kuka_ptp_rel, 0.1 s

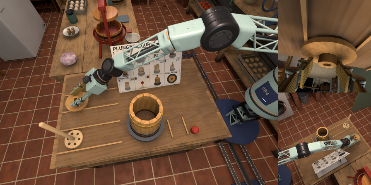R joints 10 77 45 72 13 -81, 1357 -149 881, 81 8 -57, -10 99 0, 66. Torso joints 155. Camera 1009 292 1593, -6 -50 -86, -99 16 -2

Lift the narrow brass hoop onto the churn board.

PTP_REL {A1 0.05, A2 -1.10, A3 1.31, A4 1.18, A5 -0.04, A6 -1.22}
GRIP(69.7)
